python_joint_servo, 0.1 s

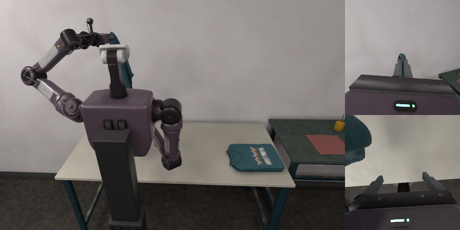R joints -1 1 -34 108 0 -107 34, 375 -23 191, 0 0 -100, 0 -100 0, 110. L joints 133 58 -64 119 -75 -11 140, 472 139 877, 93 -34 -9, -35 -94 0, 4. Torso joints 916. Base. Camera -833 -305 1123, 86 7 -50, 7 -100 -3
right.servo_j([-0.020, 0.016, -0.590, 1.888, 0.005, -1.863, 0.585])
right.gripper.move(0.110)
left.servo_j([2.328, 1.008, -1.115, 2.083, -1.302, -0.190, 2.445])
left.gripper.move(0.004)
torso.move(0.916)
base.move(0.000, 0.000, 0.000)

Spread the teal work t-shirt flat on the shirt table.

left.servo_j([2.327, 1.009, -1.115, 2.084, -1.299, -0.191, 2.444])
left.gripper.move(0.000)
